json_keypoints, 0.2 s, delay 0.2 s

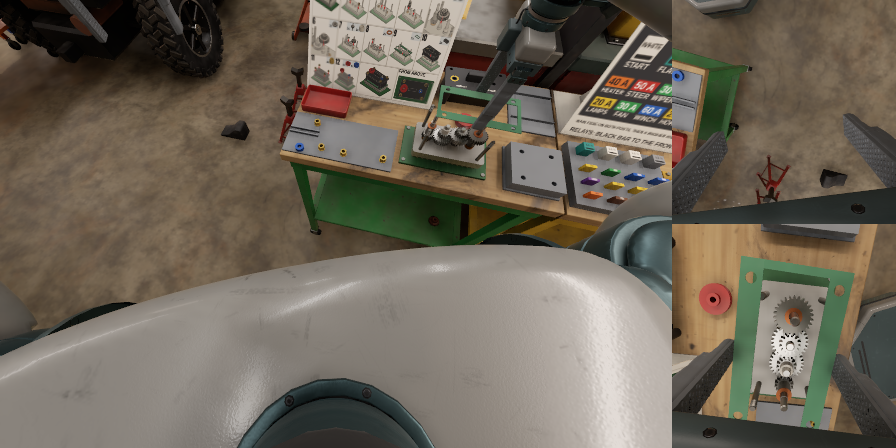R 494 -428 158, 0 0 -100, -90 44 0, 107. L 657 267 294, 0 0 -100, 0 100 0, 128. Head -10 69. Camera 110 -11 553, 35 -6 -93, -17 -98 0
{"right": {"points": [493.9, -427.4, 278.4, 551.1, -456.0, 158.5, 436.8, -400.0, 158.2]}, "left": {"points": [657.3, 266.7, 414.2, 657.0, 341.0, 294.3, 657.1, 193.0, 294.0]}, "head": [-0.176, 1.201]}

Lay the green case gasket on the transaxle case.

{"right": {"points": [492.4, -407.9, 255.2, 546.1, -432.1, 135.3, 439.2, -383.8, 135.1]}, "left": {"points": [657.3, 266.9, 414.2, 657.1, 341.1, 294.2, 657.2, 193.1, 294.1]}}
